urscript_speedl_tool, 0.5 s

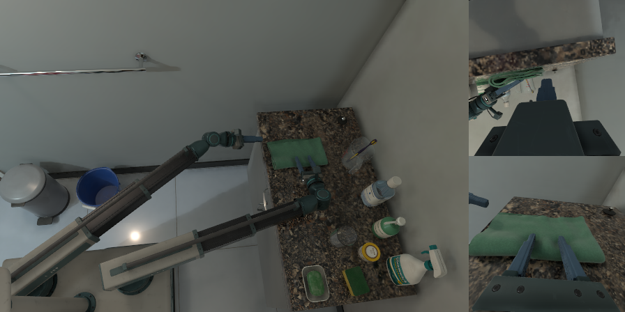R 398 1177 576, -11 38 92, 99 0 12, 47. L 202 1163 662, 92 33 22, -21 -8 97, 0. Camera 2075, 7 90 44, 100 -7 0

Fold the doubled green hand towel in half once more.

speedl(in_tool([0.035, -0.002, -0.016, 0.00, 0.16, 0.00]), a=5) # right
rq_move(104) # right
speedl(in_tool([-0.001, -0.001, 0.000, 0.00, 0.00, 0.00]), a=5) # left
rq_move(255) # left
